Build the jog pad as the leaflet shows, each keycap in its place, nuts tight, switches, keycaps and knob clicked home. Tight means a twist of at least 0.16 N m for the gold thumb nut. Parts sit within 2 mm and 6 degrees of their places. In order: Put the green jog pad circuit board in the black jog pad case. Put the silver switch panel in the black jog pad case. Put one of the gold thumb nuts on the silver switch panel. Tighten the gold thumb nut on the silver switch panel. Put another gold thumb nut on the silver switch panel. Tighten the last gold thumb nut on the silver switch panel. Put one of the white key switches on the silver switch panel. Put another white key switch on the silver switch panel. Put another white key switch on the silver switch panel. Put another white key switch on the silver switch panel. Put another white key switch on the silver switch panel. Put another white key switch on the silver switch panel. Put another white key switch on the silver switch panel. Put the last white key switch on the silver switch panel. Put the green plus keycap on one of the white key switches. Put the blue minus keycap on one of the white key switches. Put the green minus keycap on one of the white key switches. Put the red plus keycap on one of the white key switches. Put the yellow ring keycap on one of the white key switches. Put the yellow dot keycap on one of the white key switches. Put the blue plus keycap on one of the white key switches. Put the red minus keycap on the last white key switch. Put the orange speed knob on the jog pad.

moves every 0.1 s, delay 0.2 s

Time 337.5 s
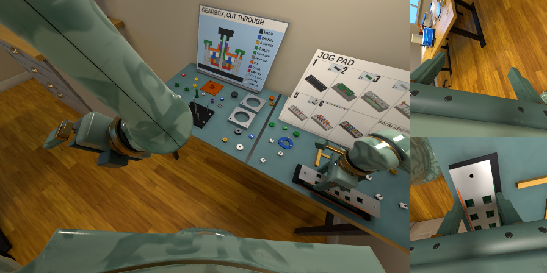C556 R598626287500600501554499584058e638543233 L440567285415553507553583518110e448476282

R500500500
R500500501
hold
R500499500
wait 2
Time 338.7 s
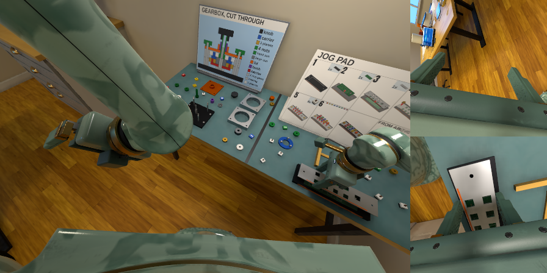C556 R598627289499600501553500585058e638544234 L440567284415553507553583518110e448476282

hold
hold
R500499500
hold
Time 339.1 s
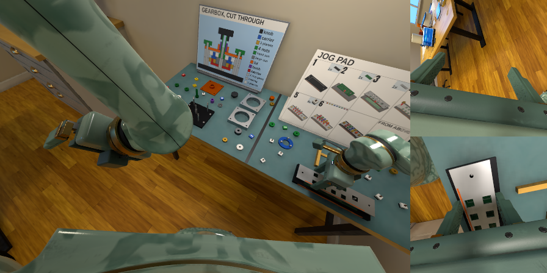C556 R598629288499600500553500585058e637545234 L440567284415553507553583518110e448476282

hold
R500500500501501500500
hold
R500502499
R500504499
R500505499
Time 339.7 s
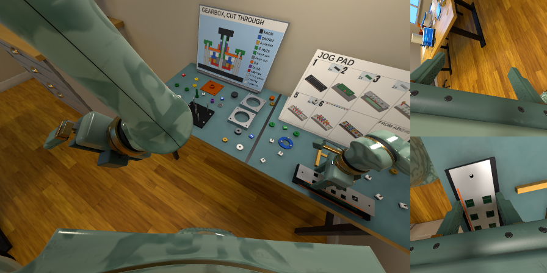C556 R598629289499600501554499584058e638545234 L440567285415553507553583518110e448477282

R500504500
R500502500
hold
hold
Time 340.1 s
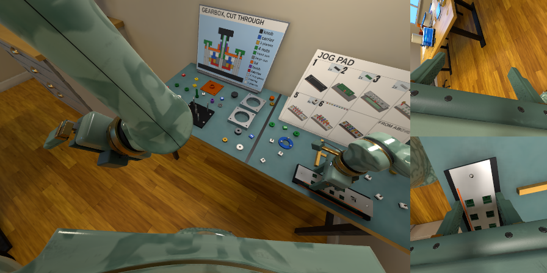C556 R598631289498600501554500584058e637545234 L440567284415553507553583518110e448476282

R500494500
R500490499
R500489499
R500492499501500501500
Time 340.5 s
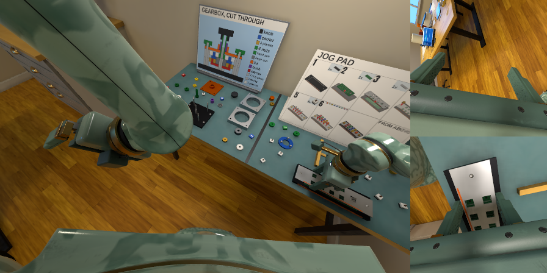C556 R598630289499600501554500584058e637545234 L440567284415553507553583518110e448476282

R500499500
R500504500
R500504500
hold
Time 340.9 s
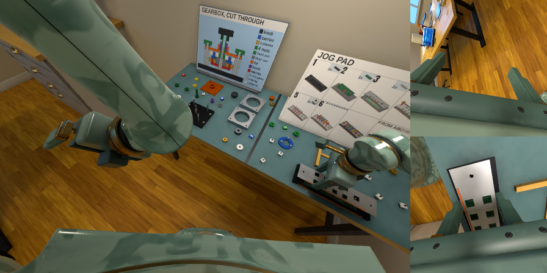C556 R598628289497600502554499584058e638543233 L440567285415553507553583518110e448476282

hold
hold
R499500500
R499501500
R499502499
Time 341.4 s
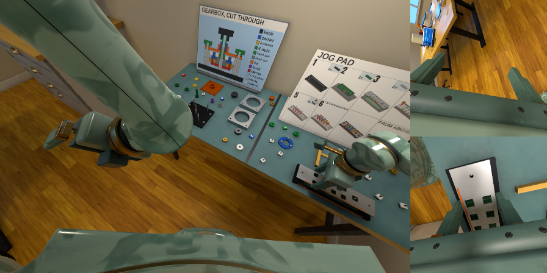C556 R598629289498600502554499584058e638544233 L440567285415553507553583518110e448477282

R500503499
R500504500
R500504500
hold
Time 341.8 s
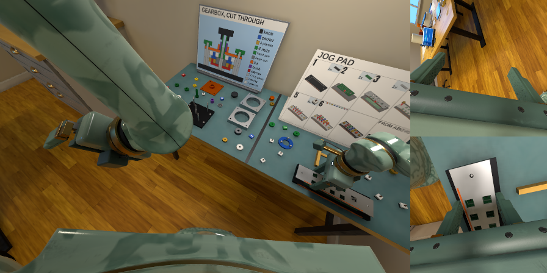C556 R598630289497600502553499585058e638544233 L440567284415553507553583518110e448476282

hold
hold
R500501500
R500503500
R500503500
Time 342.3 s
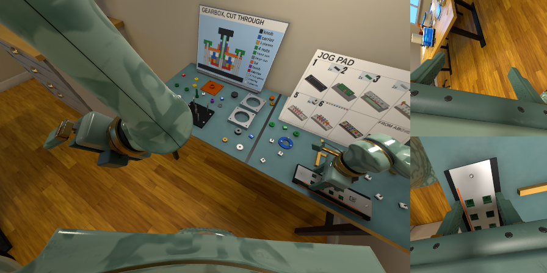C556 R598631289497600502554499584058e637545234 L440567285415553507553583518110e448476282

R500502500500500501500
hold
hold
R500501500500500500510
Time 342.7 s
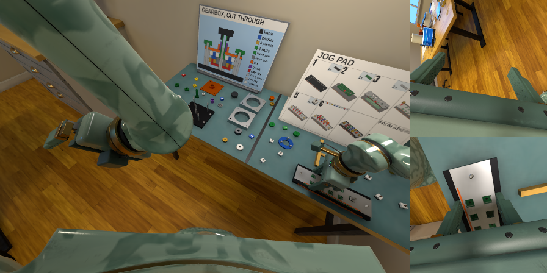C556 R598632289498600501554500584058e637546234 L440567285415553507553583518110e448477282

hold
hold
hold
hold
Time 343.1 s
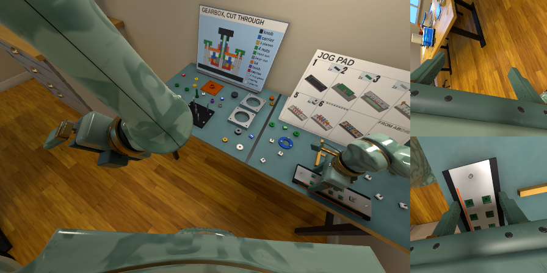C556 R598632289498600501554500584068e637546235 L440567285415553507553583518110e448477282

R499495499
R499491499
R500492500
hold
R500499499
hold
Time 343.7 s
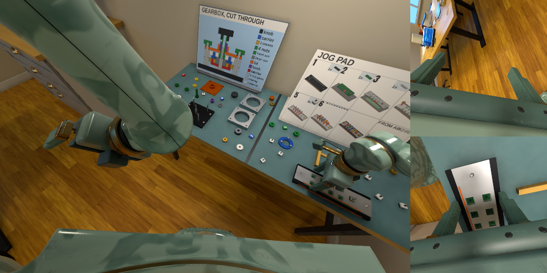C556 R598630289497600502554500584068e638545234 L440567285415553507553583518110e448476282

R500498499500500500466
R500492500
R502485501
R516480501500497500500
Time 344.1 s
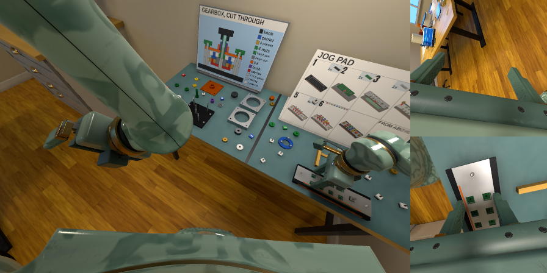C556 R598629289497600502554500584036e638544234 L440567284415553507553583518110e448476282

R532480503500495500500
R545486504500495500500
R550493505500495499500
R553497506500494499500
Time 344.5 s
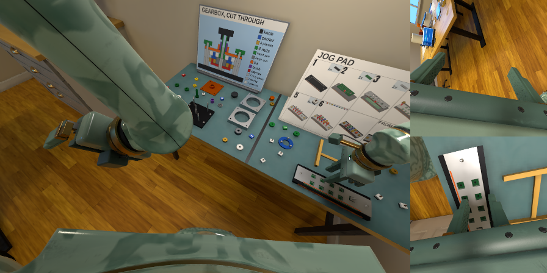C556 R607621290497600501550500587034e638540229 L440567285415553507553583518110e448476282

R553499506500494499500
R553499506500494499500
R554499506500494499500
R553500505500494499500
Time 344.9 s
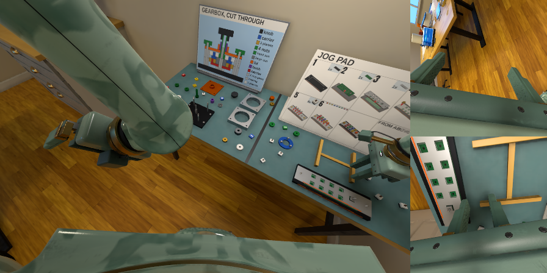C556 R629620292498600501542500591034e639537225 L440567284415553507553583518110e448476282

R553500505500494499500
R553500506501494498500
R553500506501494498500
R553501506500494498500
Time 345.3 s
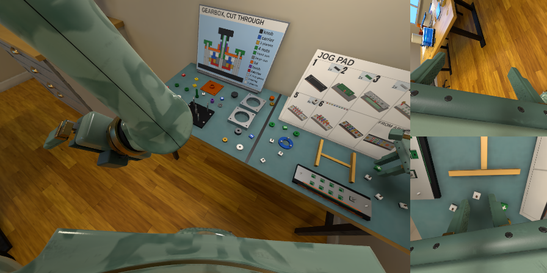C556 R652620294498600500534501594034e638538227 L440567284415553507553583518110e448476282

R552501506500494498500e496513528
R541504504500496498500
R529503504500497498500
R514503502
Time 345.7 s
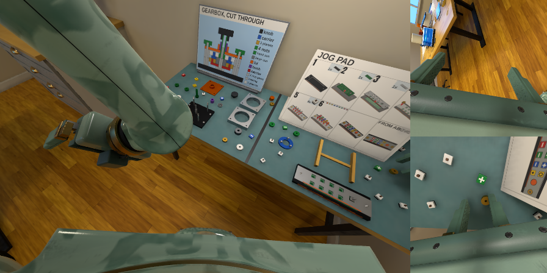C556 R674621296499600500526500597034e637543236 L440567284415553507553583518110e448476282

hold
R500500500
hold
hold
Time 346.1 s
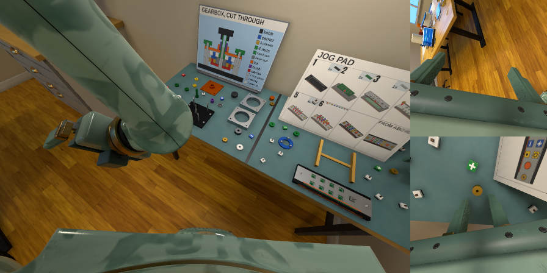C556 R679622297500600500524500597034e636546242 L440567284415553507553583518110e448476281

R500500500
R499505499
R498513499
R498519499
R499521499
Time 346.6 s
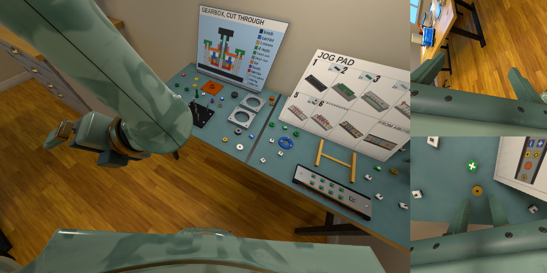C556 R679623297500600500524500597034e636546242 L440567284415553507553583518110e448476282

R500520499501500500500
R499517500
R500512500
hold
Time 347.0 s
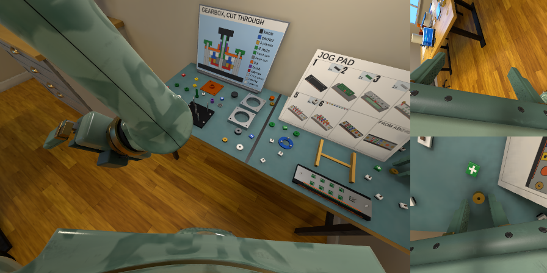C556 R678631296500600500524500597034e635550245 L440567284415553507553583518110e448476281

hold
R500499499
hold
hold
R500499500500500500466
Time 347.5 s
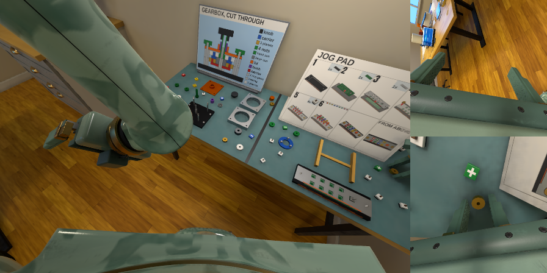C556 R678634296500600500524500597034e634552246 L440567284415553507553583518110e448476282

hold
hold
hold
R499498499
